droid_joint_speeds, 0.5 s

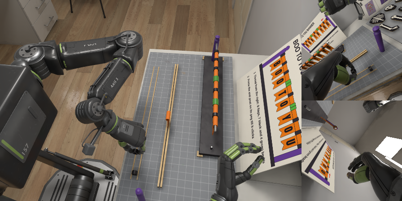R joints 71 8 -44 34 -31 55 4, 734 7 238, 83 55 11, -56 79 27, 6, tips 15 36 124, 21 58 125, 4 58 125, -13 58 122, -28 60 109. L joints 85 27 -85 129 52 -101 97, 398 41 89, 0 0 -100, -100 -1 0, 6, tips 15 -32 124, 16 -60 126, 7 -44 63, -10 -42 56, -22 -42 51. Torso joints 384. Base. Camera 561 -283 844, -16 57 -81, 98 17 -7

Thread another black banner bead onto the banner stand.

[0.03, 0.02, -0.03, 0.04, 0.02, -0.03, 0.05, 0.93, 0.000, 0.000, 0.000, 0.000, 0.000, 0.000, 0.000, 0.000, 0.000, 0.000, 0.000, 0.000, 0.000, 0.000, 0.000, 0.20, 0.13, 0.16, -0.44, 0.23, 0.22, -0.52, 1.00, 0.000, 0.000, 0.000, 0.000, 0.000, 0.000, 0.000, 0.000, 0.000, 0.000, 0.000, 0.000, 0.000, 0.000, 0.000, -0.023, 0.000, 0.000, 0.000]
